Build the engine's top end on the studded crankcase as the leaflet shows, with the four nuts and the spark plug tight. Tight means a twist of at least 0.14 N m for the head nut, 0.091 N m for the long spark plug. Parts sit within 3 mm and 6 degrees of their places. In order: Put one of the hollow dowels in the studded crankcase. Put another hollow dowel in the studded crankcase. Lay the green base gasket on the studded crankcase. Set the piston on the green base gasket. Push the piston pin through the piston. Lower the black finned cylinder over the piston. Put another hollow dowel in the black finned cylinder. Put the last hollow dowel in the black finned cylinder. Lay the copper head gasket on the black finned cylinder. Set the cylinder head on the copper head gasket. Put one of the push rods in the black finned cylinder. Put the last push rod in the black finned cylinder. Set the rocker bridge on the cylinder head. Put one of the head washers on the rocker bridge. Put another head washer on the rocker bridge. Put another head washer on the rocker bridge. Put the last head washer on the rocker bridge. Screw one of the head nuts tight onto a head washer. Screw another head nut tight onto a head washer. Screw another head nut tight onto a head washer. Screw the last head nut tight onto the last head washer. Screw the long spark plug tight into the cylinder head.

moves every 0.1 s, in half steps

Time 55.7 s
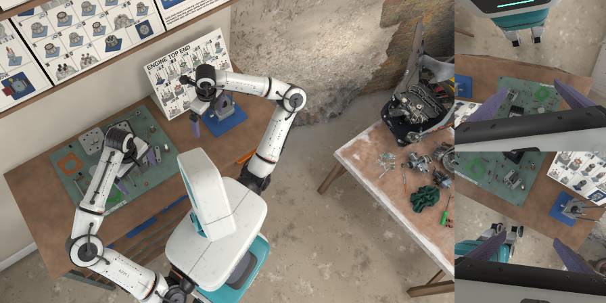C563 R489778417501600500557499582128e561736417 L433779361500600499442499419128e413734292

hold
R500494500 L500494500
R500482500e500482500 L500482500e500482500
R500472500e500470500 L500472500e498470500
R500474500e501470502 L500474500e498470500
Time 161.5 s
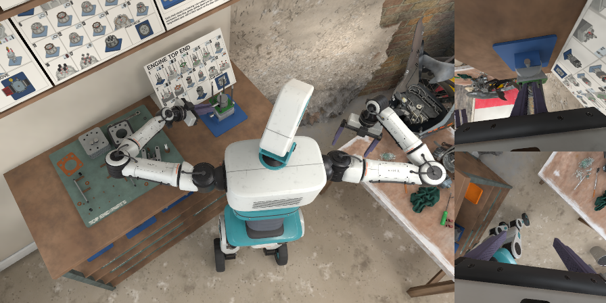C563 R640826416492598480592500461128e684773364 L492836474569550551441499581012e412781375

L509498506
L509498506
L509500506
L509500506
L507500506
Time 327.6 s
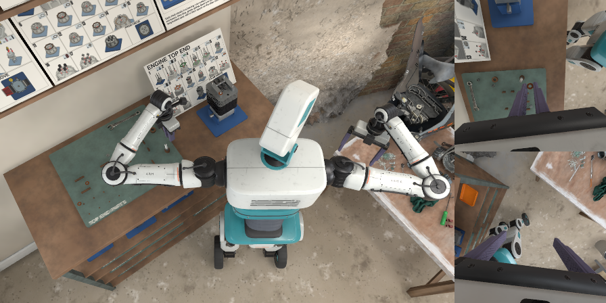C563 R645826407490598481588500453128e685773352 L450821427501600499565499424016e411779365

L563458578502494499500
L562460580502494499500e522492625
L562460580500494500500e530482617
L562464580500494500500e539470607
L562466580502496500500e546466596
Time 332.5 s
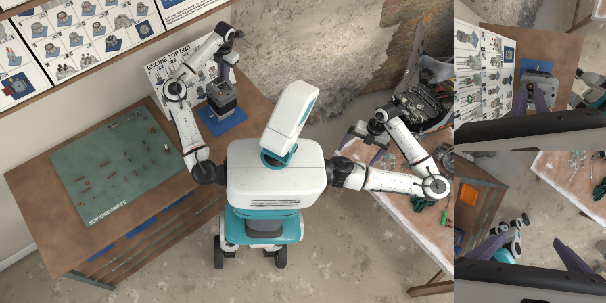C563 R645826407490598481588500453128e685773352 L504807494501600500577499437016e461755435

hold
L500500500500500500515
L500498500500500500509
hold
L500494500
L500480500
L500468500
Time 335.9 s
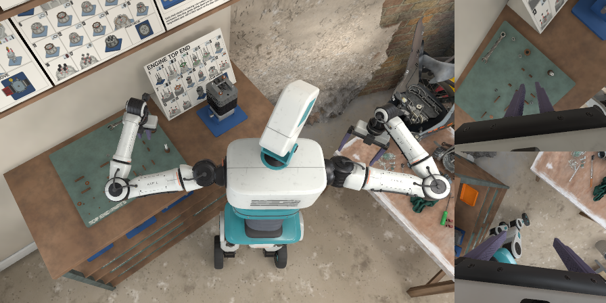C563 R645826407490598481588500453128e685773352 L417830428492599510599509493027e413789354

L411528445498482501500e516500438
L409526442498482500500e517490440
L408526440496482499500e517492451
Re500502500 L408526440497482497500
L409528442497482497500e511502472
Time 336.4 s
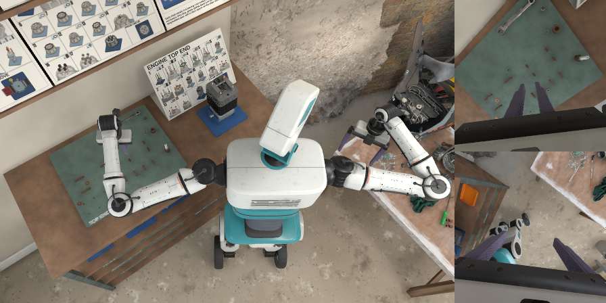C563 R645827407490598481588500453128e685772352 L392837412493600506599506509027e417790340

L408526446497482497500e506496483
L406524447497484497500e501492494
L406524449497484497500e496496507
L407520452497484495500e491496520
L411520453497484495500
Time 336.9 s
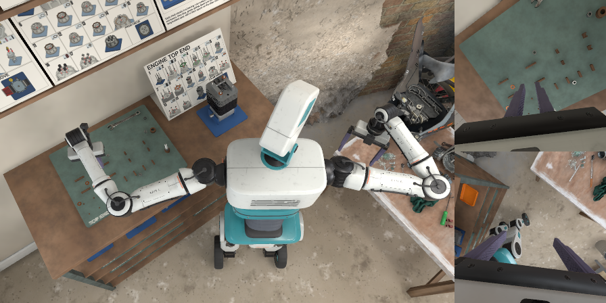C563 R645826407490598481588500453128e685773352 L366844398498600502597501525027e417789339

L417520454497484497500
L431520462497486497500
L447522472499490498500
L465530483
L480536491500498502500
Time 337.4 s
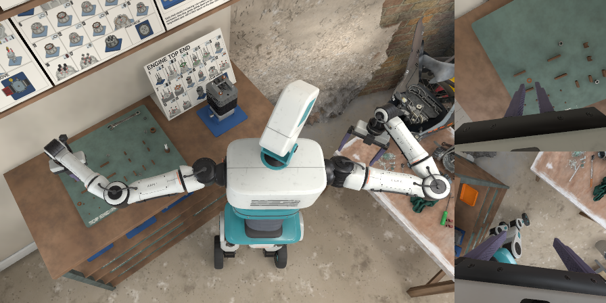C563 R645826407490598481588500453128e685773352 L352851389502600501594498533027e414786347

L492538498
L498534501
L500522502
Le502512499
hold
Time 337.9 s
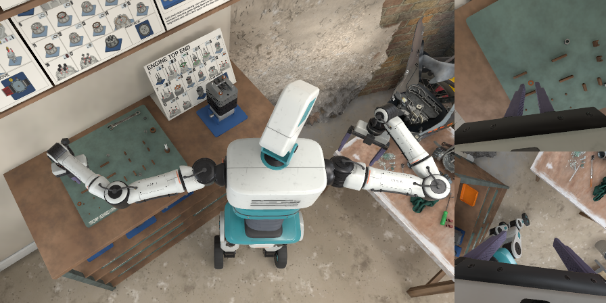C563 R645826407490598481588500453128e685773352 L351857389501600501594499534027e414787348

hold
hold
L502518499
L504536499
L502538499
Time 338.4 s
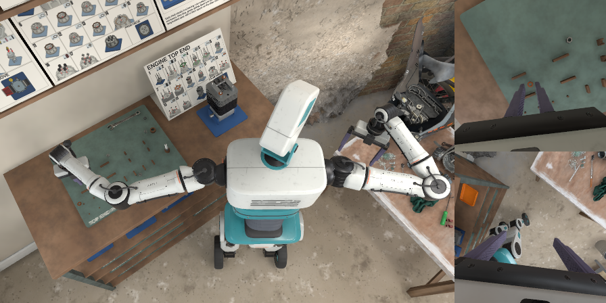C563 R645826407490598481588500453128e685773352 L351862389501600500594499534027e414788347

L500530498
L499520498
L498514500
L500508500
hold
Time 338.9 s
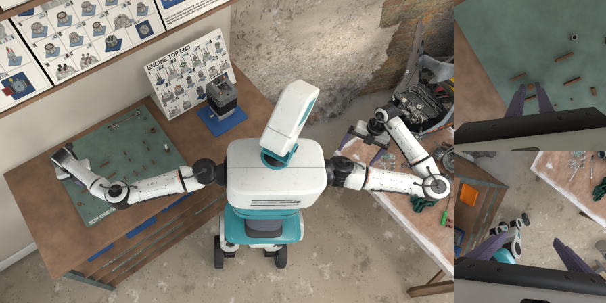C563 R645826407490598481588500453128e685772352 L351866388501600501594499534027e414789348

hold
L500502500500500500473
hold
hold
hold
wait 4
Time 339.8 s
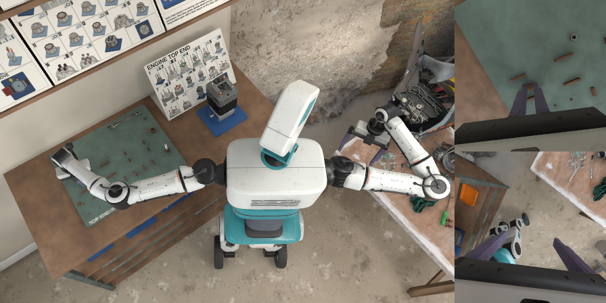C563 R645826407490598481588500453128e685772352 L351866388501600501594499534017e414789348

L500470500
L500438500
L505418503
L515412508e501492494
L536422521501506502500e507504479
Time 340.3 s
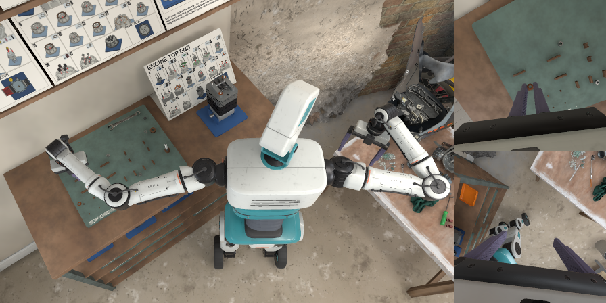C563 R645826407490598481588500453128e685773352 L353847390500600501594500533017e415787346

L557436535502512507500
L577446546502516509500
L588456553502518509500
L591462556502518507500e510492476
L594464554505516505500e506488485
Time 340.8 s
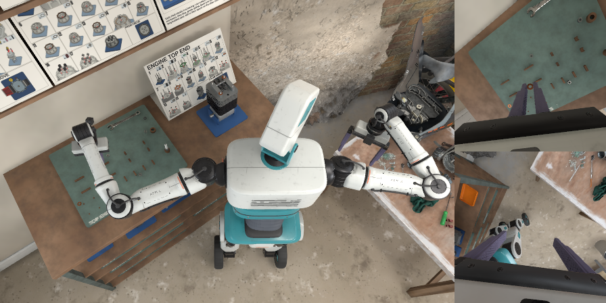C563 R645826407490598481588500453128e685772352 L375834403491599504598508519017e418787337

L595464557505516505500e502482490
L594466559505518503500e497484503
L596468559505518503500
L594470559505518503500
L593470558506518501500
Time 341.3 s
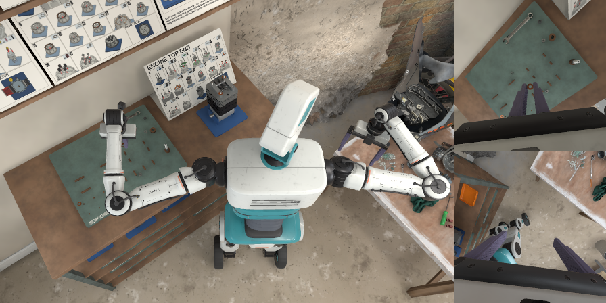C563 R645826407490598481588500453128e685773352 L400825418486598511599514504017e417783339

L593470558504518501500
L595470557504518501500e481498557
L595468557504518499500e481498565
L593466556504518499500
L591466556502518499500
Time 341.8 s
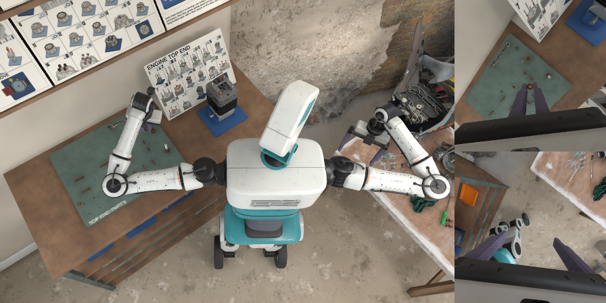C563 R645826407490598481588500453128e685773352 L426816433487598517598515488017e412782355

L591468556501518496500
L594468554499518496500
L594470554499518496500
L595472555499518496500e516472601
L596472553499516498500e522468600
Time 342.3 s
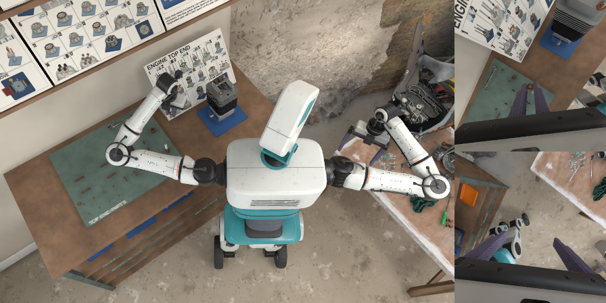C563 R645826407490598481588500453128e685773352 L452808448493598517595512471017e413776383

L596470553499516498500
L598474554495518495500e540466597
L600474554493518494500e546452586
L598476554495518497500e554436573
L596478551495518497500e558436564
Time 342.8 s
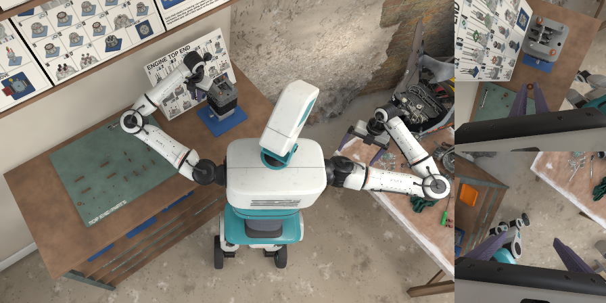C563 R645826407490598481588500453128e685773352 L478801463498599512589507456017e425764408

L594480551493518496500e566446564
L594482551493518496500e575450562
L596486551492518498500e583458562
L595488549492518500500e590472562
L584492544492516500500e586480553
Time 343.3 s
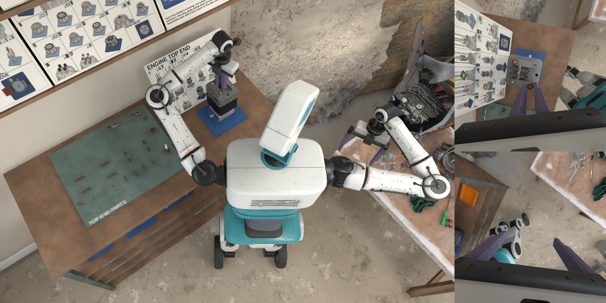C563 R645826407490598481588500453128e685773352 L505797476500600503581501441017e447751426

L567496537494512499500e574476533
L545498526496508499500e551482519
L527502515498506500500e530494512
L512510509
L503516505
